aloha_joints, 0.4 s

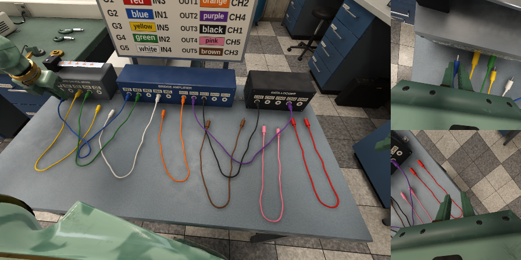R joints 121 69 -111 125 106 -94 99, 464 -319 153, 33 -8 -94, -23 -97 0, 23. L joints 82 91 -87 82 110 -70 25, 430 640 53, 28 7 -96, 24 -97 0, 12. Torso joints 306. Base. Head 19 53. Camera 149 25 472, 56 20 -80, 33 -94 0
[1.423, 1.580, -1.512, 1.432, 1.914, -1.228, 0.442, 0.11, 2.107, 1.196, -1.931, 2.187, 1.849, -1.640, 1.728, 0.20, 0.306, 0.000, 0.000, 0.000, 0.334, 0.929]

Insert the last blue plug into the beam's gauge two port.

[1.423, 1.567, -1.508, 1.421, 1.910, -1.232, 0.455, 0.00, 2.107, 1.196, -1.932, 2.186, 1.848, -1.639, 1.727, 0.20, 0.306, 0.000, 0.000, 0.000, 0.333, 0.929]
